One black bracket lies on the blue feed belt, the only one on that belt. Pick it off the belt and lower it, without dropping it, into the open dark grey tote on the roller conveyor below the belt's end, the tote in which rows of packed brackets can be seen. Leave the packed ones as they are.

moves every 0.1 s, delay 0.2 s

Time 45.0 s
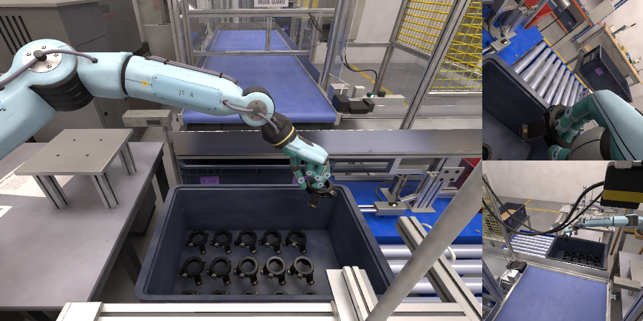C537 R543602359510597479599490501005t515536624i524555625m506556625r490543556l478542551e416537363

R517537480500503499500
R517538482
R515540484500501500500
R513541486e518530493
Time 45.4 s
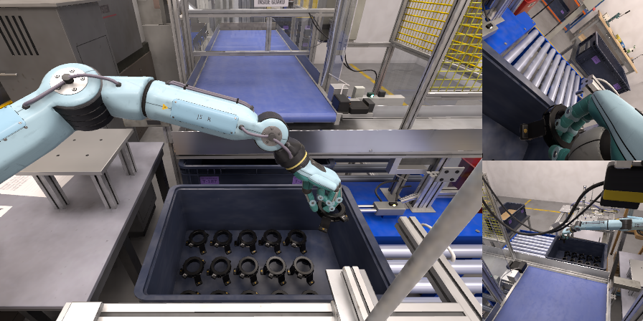C537 R550614351509597479599489494005t515536624i524555625m506556625r490543556l478542551e424547361

R511542488
R510543489
R509542490
R506540493
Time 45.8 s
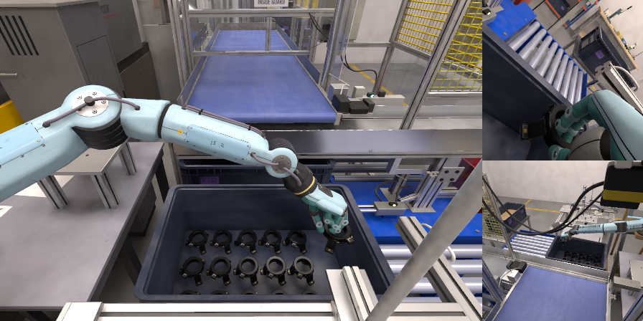C537 R555628347508597478599490493005t515536624i524555625m506556625r490543556l478542551e430556358

R504536495
R502533497
R501530498
R500527498
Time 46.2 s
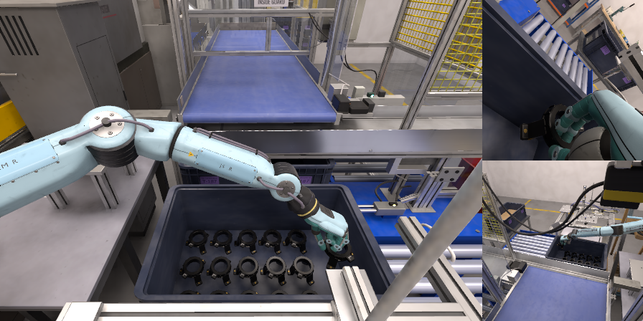C537 R558643344508597478599490493005t515536624i524555625m506556625r490543556l478542551e435565356

R500524498
R501520499
R500517499
R500514499
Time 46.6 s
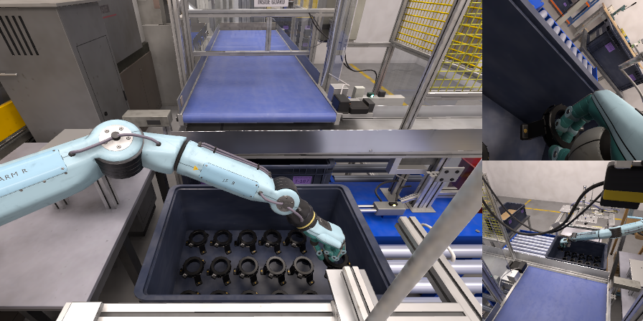C537 R558653344509597478599490493005t515536624i524555625m506556625r490543556l478542551e436572355

R500510499
R500507499
R500503499
hold
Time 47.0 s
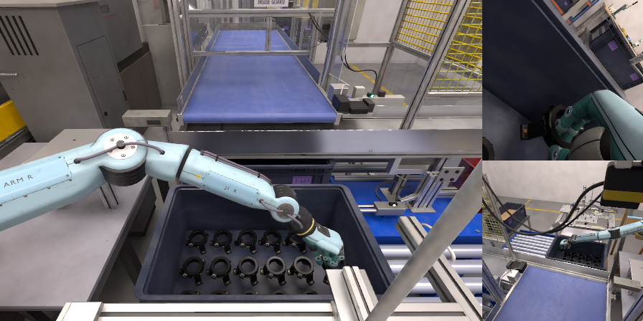C537 R559659343509597478599490493005t515536624i524555625m506556625r490543556l478542551e437576354

hold
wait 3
R500503499
R501507499
R503514500
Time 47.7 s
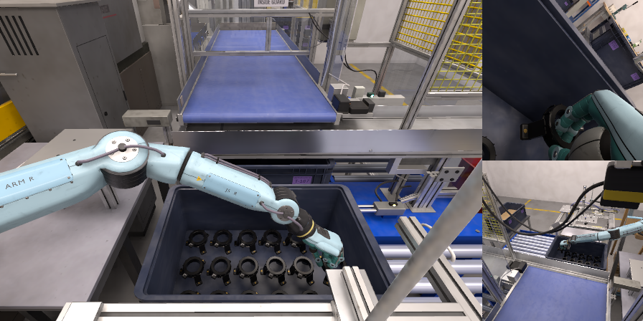C537 R559660343509597478599490493005t515536624i524555625m506556625r490543556l478542551e438577353

R504517501
R504520502
R504521502
R504522502
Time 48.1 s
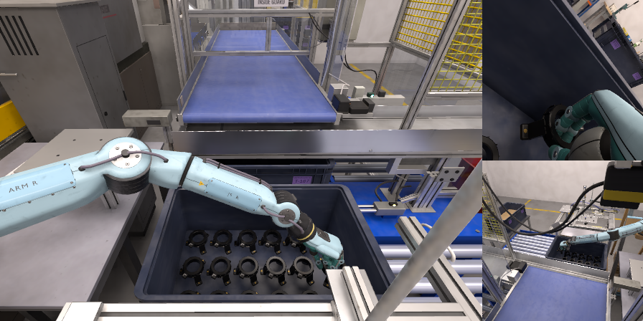C537 R560664344509597478599490493005t515536624i524555625m506556625r490543556l478542551e439581352

R505521501
R504520501
R502518500
R500517500
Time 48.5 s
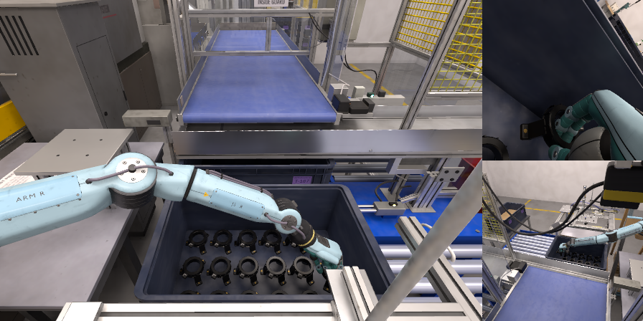C537 R562672344508597478599490493005t515536624i524555625m506556625r490543556l478542551e440589349

R499516499
R499515499
R499513499
R499511500
